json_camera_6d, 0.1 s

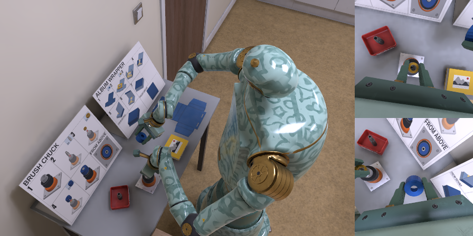R -164 89 1422, -55 59 59, -62 -76 18, 43. L -136 226 1365, -37 38 85, 48 -70 53, 25. Base. Camera 2137, 1 -60 -80
{"right": {"position": [-0.164, 0.089, 1.422], "rotation": [-0.556, 0.268, -0.787, -0.625, -0.759, 0.182], "gripper": 0.043}, "left": {"position": [-0.136, 0.226, 1.365], "rotation": [-0.795, -0.603, -0.072, 0.482, -0.699, 0.528], "gripper": 0.025}, "base": [0.000, 0.000, 0.000]}

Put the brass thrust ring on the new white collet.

{"right": {"position": [-0.164, 0.089, 1.422], "rotation": [-0.555, 0.268, -0.787, -0.624, -0.760, 0.182], "gripper": 0.033}, "left": {"position": [-0.133, 0.228, 1.365], "rotation": [-0.795, -0.603, -0.073, 0.482, -0.699, 0.528], "gripper": 0.001}, "base": [0.000, 0.000, 0.000]}
